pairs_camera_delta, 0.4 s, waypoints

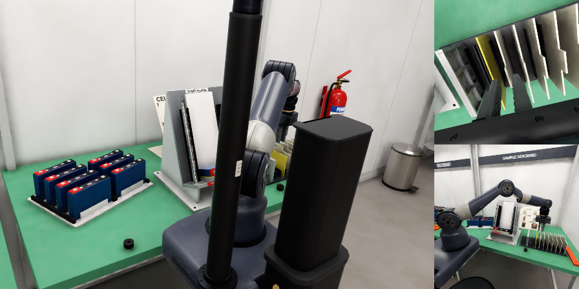R 268 -23 1503, -10 91 40, 82 -16 56, 19. Base. Camera 704, 8 -91 -40

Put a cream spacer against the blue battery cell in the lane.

position x=-1 y=+26 z=+11 rotation rx=+0.1 ry=+0.0 rz=-0.2 | base forward=+0 left=+0 turn_left=+0.0
